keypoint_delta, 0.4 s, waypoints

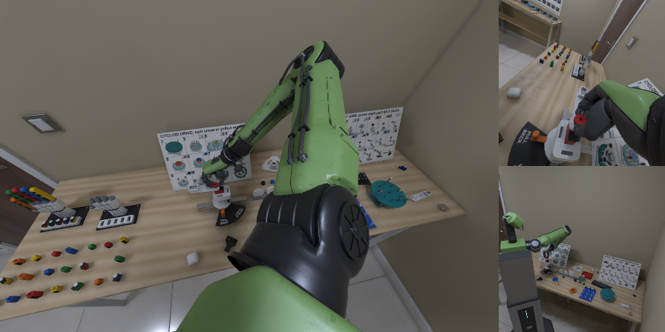R -139 563 377, -4 99 -11, -100 -3 4, 17, tips 15 30 124, 24 61 125, 6 62 125, -10 41 57. Base. Head -58 50. Camera 757, 0 77 64, 100 0 0

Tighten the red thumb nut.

R500500500507500500492500500t500495501i501504500m500504500r500500501 B500500500
